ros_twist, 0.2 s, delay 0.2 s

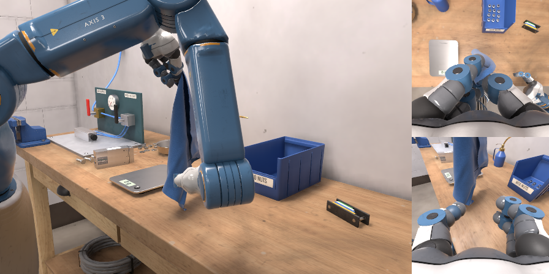R 193 -510 138, 93 19 -31, 20 -98 0, 44, tips 0 -34 116, 15 33 117, -15 33 117. L 359 -430 345, 32 -39 -87, -66 -74 9, 0, tips 0 1 114, 22 -2 117, -22 0 115. Camera -481 -541 385, 97 4 -23, 4 -100 0

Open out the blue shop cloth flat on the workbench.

right_twist: {linear: {x: 0.000, y: 0.000, z: 0.000}, angular: {x: 0.00, y: 0.00, z: 0.00}}
right_gripper: {position: 0.045}
right_thumb: {thumb_x: 0.000, thumb_y: 0.000, thumb_z: 0.000}
right_index: {index_x: 0.000, index_y: 0.000, index_z: 0.000}
right_middle: {middle_x: 0.000, middle_y: 0.000, middle_z: 0.000}
left_twist: {linear: {x: 0.000, y: 0.000, z: 0.000}, angular: {x: 0.00, y: 0.00, z: 0.00}}
left_gripper: {position: 0.000}
left_thumb: {thumb_x: 0.000, thumb_y: 0.000, thumb_z: 0.000}
left_index: {index_x: 0.000, index_y: 0.000, index_z: 0.000}
left_middle: {middle_x: 0.000, middle_y: 0.000, middle_z: 0.000}
